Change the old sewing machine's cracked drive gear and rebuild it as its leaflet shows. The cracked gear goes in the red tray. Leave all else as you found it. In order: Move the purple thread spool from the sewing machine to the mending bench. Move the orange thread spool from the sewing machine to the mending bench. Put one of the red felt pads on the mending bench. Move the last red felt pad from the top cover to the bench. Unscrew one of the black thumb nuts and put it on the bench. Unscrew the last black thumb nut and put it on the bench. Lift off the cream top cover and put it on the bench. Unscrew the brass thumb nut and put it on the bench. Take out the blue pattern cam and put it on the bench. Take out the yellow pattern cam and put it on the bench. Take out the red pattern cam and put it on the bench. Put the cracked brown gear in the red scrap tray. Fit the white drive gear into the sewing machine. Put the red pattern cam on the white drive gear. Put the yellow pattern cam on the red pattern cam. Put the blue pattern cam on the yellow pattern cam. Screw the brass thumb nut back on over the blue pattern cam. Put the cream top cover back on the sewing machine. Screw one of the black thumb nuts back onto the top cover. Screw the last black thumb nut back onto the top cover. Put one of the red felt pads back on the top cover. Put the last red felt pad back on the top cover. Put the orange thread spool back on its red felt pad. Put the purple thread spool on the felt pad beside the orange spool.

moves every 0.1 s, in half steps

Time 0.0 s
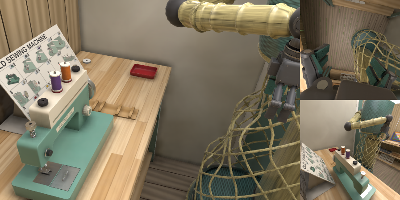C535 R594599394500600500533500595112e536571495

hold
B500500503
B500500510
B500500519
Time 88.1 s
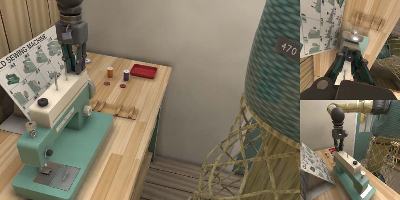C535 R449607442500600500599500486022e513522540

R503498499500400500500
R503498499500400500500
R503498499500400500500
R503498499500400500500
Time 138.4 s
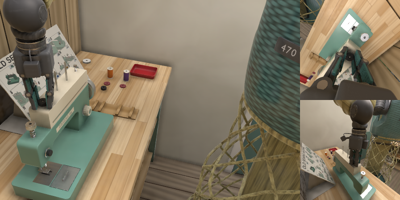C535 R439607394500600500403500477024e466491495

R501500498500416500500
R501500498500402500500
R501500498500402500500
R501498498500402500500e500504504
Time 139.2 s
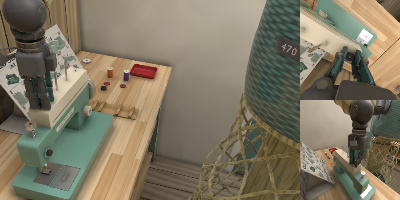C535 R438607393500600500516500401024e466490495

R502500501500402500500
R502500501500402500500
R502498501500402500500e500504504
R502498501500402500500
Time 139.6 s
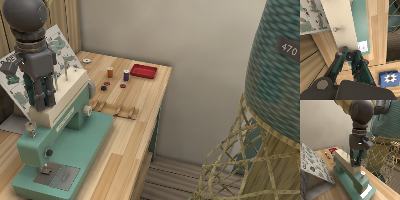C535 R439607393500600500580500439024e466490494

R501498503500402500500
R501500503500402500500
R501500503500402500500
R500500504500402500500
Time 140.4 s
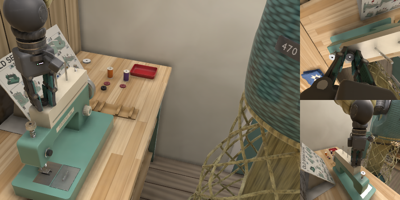C535 R439607393501600499566500575024e466489494

R499498502501402503500e502500501
R497498501499402502500
R497498501499402502500
R497498501499402502500
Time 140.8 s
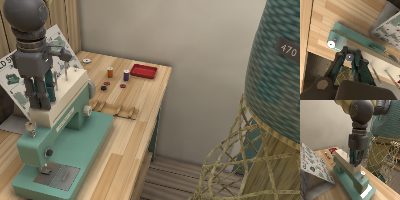C535 R439607393501600500496500600024e466489494

R498500499499402502500
R498500499499402502500e499502502
R498500499499400502500
R498500499499402502500
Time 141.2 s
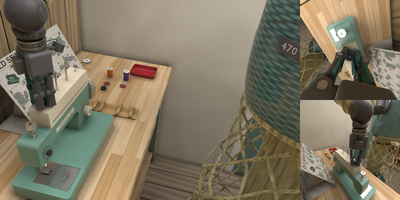C535 R439607394500600500428500570024e465488494

R498500499500428500500
R499500497500470500500
hold
hold
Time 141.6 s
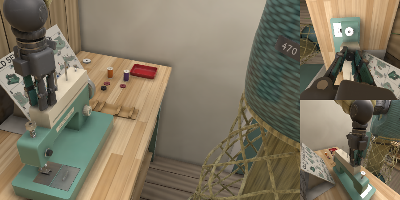C535 R439607394500600500414500552024e465488493

R499500497499500502515
R499500497500500500511
hold
hold
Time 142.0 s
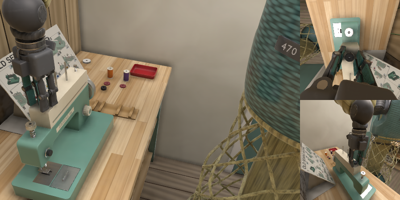C535 R438607393501600500414500551035e465488493

R502498501499510502500
R502498501499546502500e502506505
R501500498500582500500
R501500498500596500500
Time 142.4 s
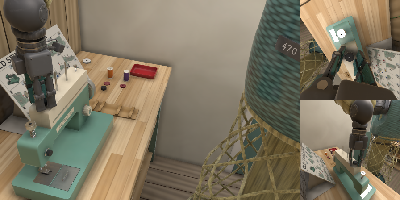C535 R439607393500600500443500582035e466488494

R501500498500598500500
R501498498500598500500e501506503
R500498500500598500500
R500500500500598500500
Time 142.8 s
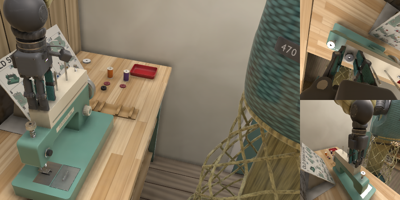C535 R438607394500600500515500599035e466489494

R501500498500598500500
R501498498500598500500
R501498498500598500500
R503500499500598500500e500508504
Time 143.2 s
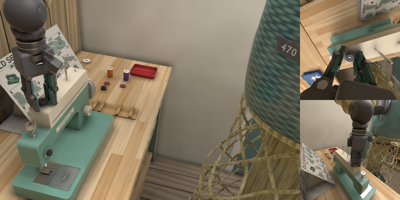C535 R438607393500600500579500561035e465488494

R501500498500598500500
R500500500500596500500
R500498500500598500500
R503498499500598500500
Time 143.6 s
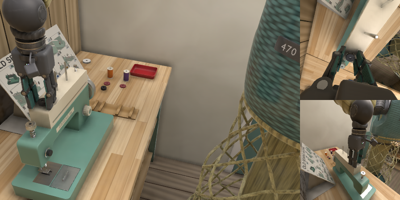C535 R438607393500600500600500491035e466489494

R503500499500598500500
R500500500500598500500e502506505
R500500500500598500500
R502500501500598500500
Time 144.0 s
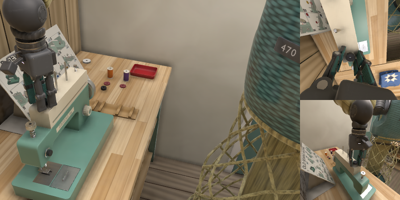C535 R438607394500600500566500425035e466490495

R503498499500596500500
R501498498500598500500e500504504
R501498498500598500500
R502500501500598500500
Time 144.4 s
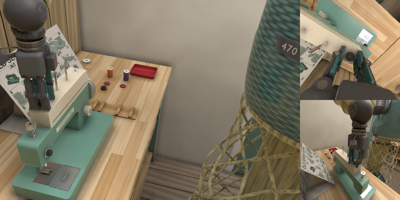C535 R439607394500600500497500400035e466490495

R500500500500598500500
R501498498500598500500e499504502
R501498498502598501500
R501500498500596500500
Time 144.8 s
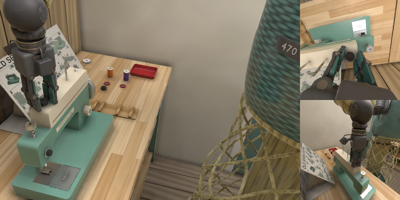C535 R438607394500600500429500429035e466490495

R501500498500596500500
R503500499500598500500e501506503
R501498498500568500500
R500498500500528500500
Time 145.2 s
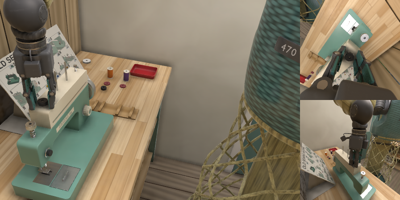C535 R438607393500600500402500480035e466491495

hold
R503500499
hold
hold
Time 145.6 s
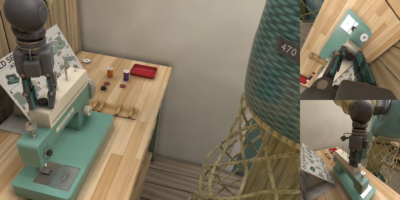C535 R439607394500600500402500481035e466491495

R501500498501500498477
hold
R501498498
hold
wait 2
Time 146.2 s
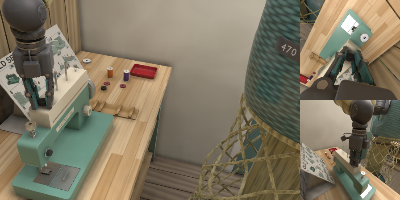C535 R439607393501600500402501481024e466491495

R501498498499458502500
R501498498499416502500
R501498498499402502500
R503498499499402502500
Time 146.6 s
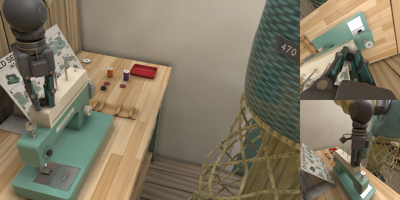C535 R439607393501600500423501436024e466490494

R503498499500402500500e500504504
R502498501500402500500
R502498501498402499500
R502500501498402499500
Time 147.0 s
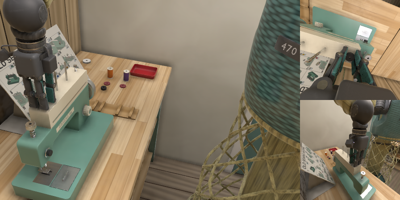C535 R439607393500600500488500401024e466490495

R502500501500402500500
R502500501500402500500
R500500500500402500500e501502503
R500500500500402500500
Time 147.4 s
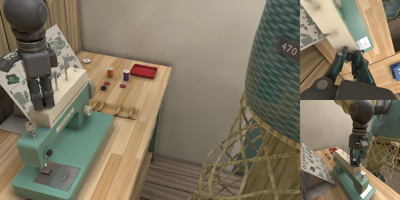C535 R439607393500600500559500420024e466490494

R500500500500402500500
R500500500500402500500
R502500501500402500500
R502500501500404500500e501504503
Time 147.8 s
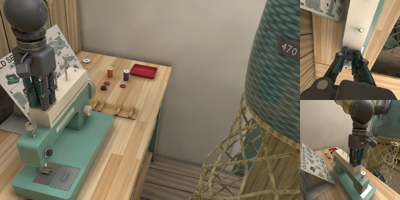C535 R439607393500600500598500482024e466489494

R502500501501402498500
R502500501501402498500
R502500501500402500500
R502500501500402500500
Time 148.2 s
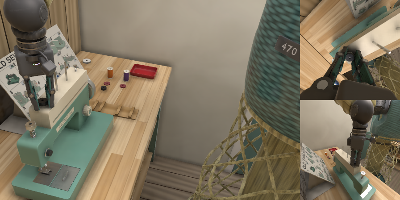C535 R439607393500600500584500554024e466489494

R500500500500402500500e498502499
R502500501500402500500
R502500501500402500500
R502500501500402500500
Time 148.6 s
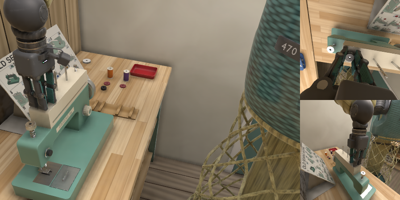C535 R439607393500600500524500597023e466488494

R500500500500402500500e500502500
R500500500500402500500
R502500501500402500500
R502500501500402500500
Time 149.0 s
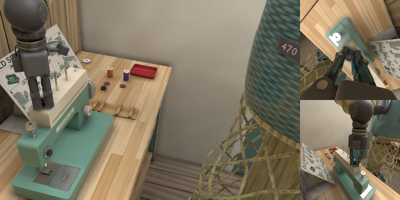C535 R439607393500600500451500587023e466488494

R500500500500402500500e500502500
R500500500500428500500
R500500500500468500500
hold
